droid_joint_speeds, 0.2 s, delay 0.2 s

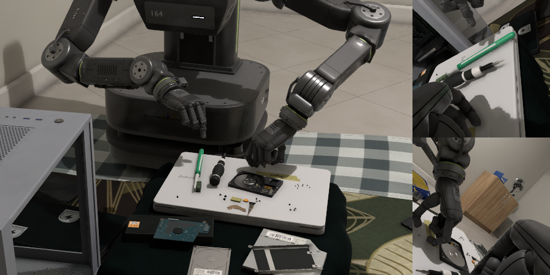R joints 44 14 -70 99 -158 35 -153, 478 165 295, 28 44 -85, 46 71 52, 0, tips 18 37 67, 15 39 104, 5 36 62, -8 34 56, -19 32 50. L joints 47 71 -66 97 -81 45 138, 473 310 232, 0 0 -100, -57 82 0, 15, tips 14 -20 91, 14 -59 91, 6 -36 62, -8 -33 55, -18 -33 48. Torso joints 105. Camera 1714 485 891, -88 -22 -43, -25 97 2

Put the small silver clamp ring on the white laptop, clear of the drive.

[0.00, 0.00, 0.00, 0.00, 0.00, 0.00, 0.00, 1.00, 0.000, 0.000, 0.000, 0.000, 0.000, 0.000, 0.000, 0.000, 0.000, 0.000, 0.000, 0.000, 0.000, 0.000, 0.000, 0.22, -0.47, 0.03, -0.56, -0.08, 0.23, -0.08, 0.81, 0.000, 0.000, 0.000, 0.000, 0.000, 0.000, 0.000, 0.000, 0.000, 0.000, 0.000, 0.000, 0.005, 0.000, 0.004, 0.000]
